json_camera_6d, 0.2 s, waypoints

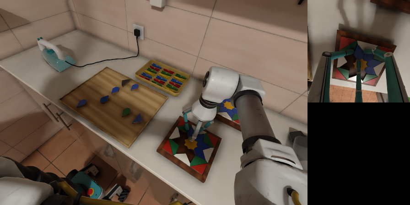R 167 129 632, -6 64 76, 65 60 -46, 38, tips 0 -25 199, 22 13 200, -23 13 200. Base. Camera 598, 5 -64 -76
{"arm": {"position": [0.167, 0.129, 0.632], "rotation": [0.757, -0.472, 0.452, 0.651, 0.603, -0.461], "gripper": 0.038, "thumb": [0.000, -0.025, 0.199], "index": [0.022, 0.013, 0.200], "middle": [-0.023, 0.013, 0.200]}, "base": [0.000, 0.000, 0.000]}

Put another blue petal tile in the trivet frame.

{"arm": {"position": [0.167, 0.124, 0.627], "rotation": [0.757, -0.472, 0.452, 0.651, 0.603, -0.460], "gripper": 0.043, "thumb": [0.000, -0.028, 0.199], "index": [0.024, 0.014, 0.200], "middle": [-0.025, 0.015, 0.200]}, "base": [0.000, 0.000, 0.000]}
